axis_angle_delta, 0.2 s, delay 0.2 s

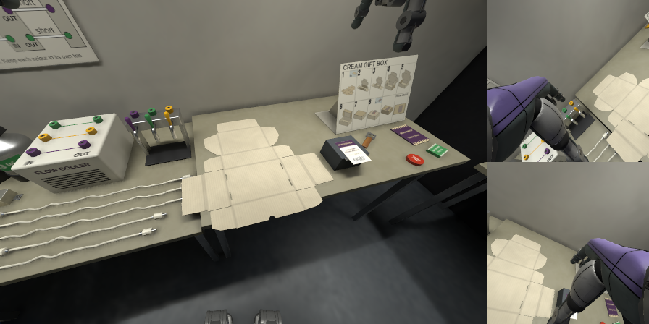R 447 -186 468, 0 0 -100, 100 0 0, 72, tips 15 -12 123, 15 105 124, 6 43 74, -10 40 66. L 421 209 509, 0 0 -100, -100 0 0, 72, tips 15 12 123, 15 -105 124, 6 -43 75, -10 -40 66. Base. Head 0 50. Camera 159 0 520, 64 0 -76, 0 -100 0

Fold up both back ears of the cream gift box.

right position: 0.9 -0.5 -4.5; rotation: 0.00 0.06 1.00 8.7; gripper: 5.5; thumb: 0.0 1.1 0.2; index: 0.0 -1.7 0.0; middle: 0.0 0.0 0.0; ring: 0.0 0.0 0.0
left position: 2.2 -0.6 -4.9; rotation: 0.00 0.24 -0.97 5.7; gripper: 5.5; thumb: 0.0 -1.1 0.2; index: 0.0 1.7 0.0; middle: 0.0 -0.1 0.0; ring: 0.0 0.0 0.0
base: 0.0 0.0 0.0
head: 0.1 0.0
